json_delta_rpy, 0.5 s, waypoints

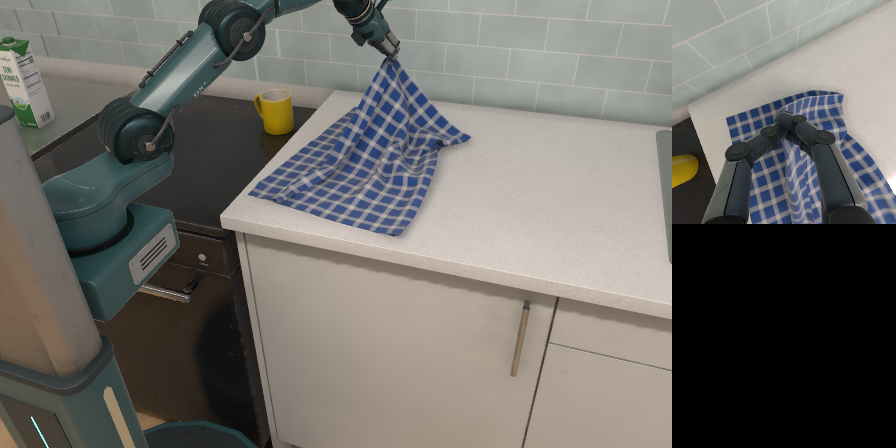R 691 -312 251, 56 -28 -78, -45 -89 0, 0, tips 0 -3 121, 10 -1 123, -10 6 121. Camera -503 -665 699, 75 31 -58, 36 -93 -4

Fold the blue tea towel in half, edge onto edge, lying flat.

{"arm": {"position": {"x": 5.5, "y": 10.4, "z": -3.0}, "rotation": {"roll": 0.7, "pitch": 0.4, "yaw": 0.7}, "thumb": {"thumb_x": 0.0, "thumb_y": 23.8, "thumb_z": -16.8}, "index": {"index_x": 0.0, "index_y": -21.0, "index_z": -13.7}, "middle": {"middle_x": 0.0, "middle_y": -17.1, "middle_z": -8.8}}}
